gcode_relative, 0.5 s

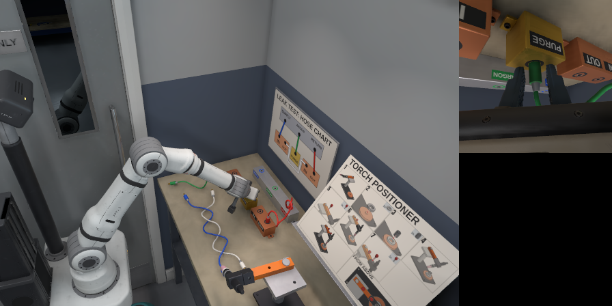R 696 166 911, 45 48 -75, -72 69 0, 26. Camera 261 -825 1975, 25 74 -62, 95 -30 4

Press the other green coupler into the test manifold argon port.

G91 G1 X-37.5 Y-5.4 Z21.9 A0.9 B5.0 C-2.4 S26.2
